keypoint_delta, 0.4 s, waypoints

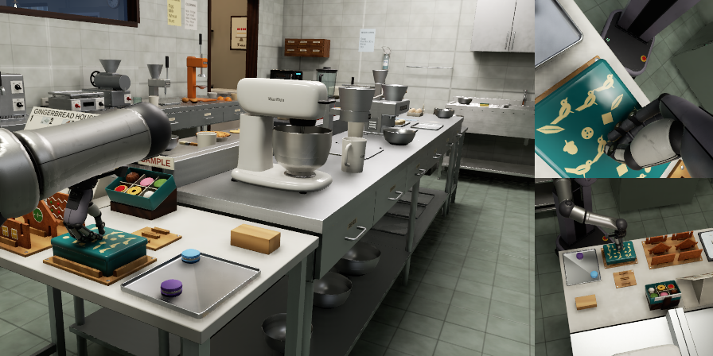R -355 381 942, 26 82 51, -39 57 -72, 0, tips 13 29 104, 18 41 105, 4 41 103, -11 46 102. Base. Camera 441, 1 25 97, 100 -4 0

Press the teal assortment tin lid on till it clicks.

R502521504504498500504498500t500507500i500501501m500501502r500497500 B500500501
